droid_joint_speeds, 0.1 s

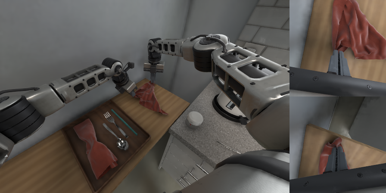R joints 89 23 -113 36 -69 78 -138, 603 -283 37, -4 2 -100, -53 -85 0, 2. L joints 76 -4 -84 56 -103 66 -8, 533 -127 40, 15 -35 -92, -92 -40 0, 2. Torso joints 476. Base. Head -22 45. Camera 115 -31 441, 66 -27 -71, -38 -93 0

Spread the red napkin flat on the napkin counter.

[-0.02, -0.05, 0.02, -0.13, 0.04, 0.06, 0.21, 1.00, 0.03, 0.10, -0.03, 0.14, -0.01, 0.10, 0.06, 1.00, 0.000, 0.000, 0.000, 0.00, 0.00, 0.00]
